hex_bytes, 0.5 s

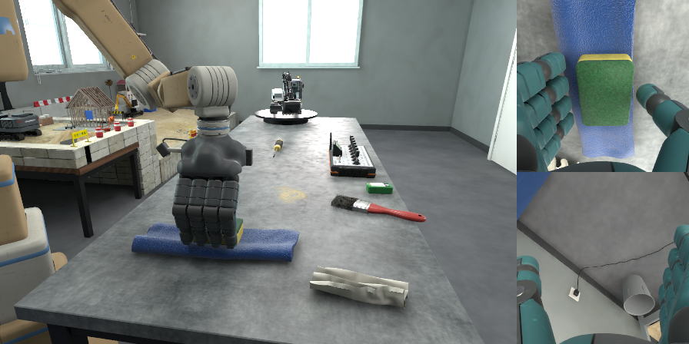R -511 191 59, 0 100 0, 82 0 57, 156, tips 0 -96 181, 43 93 184, 14 93 184, -14 93 184, -43 93 184. L -86 312 610, -1 100 -4, 16 4 99, 84, tips 0 56 181, 43 -53 184, 14 -53 184, -14 -53 184, -43 -53 184. Camera 368, 0 32 95, 100 0 0

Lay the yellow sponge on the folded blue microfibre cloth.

80080080080080080000080080080080080080080080080080080080080080080086A80045F83676D805767800800800800800800800800800800800800800800800
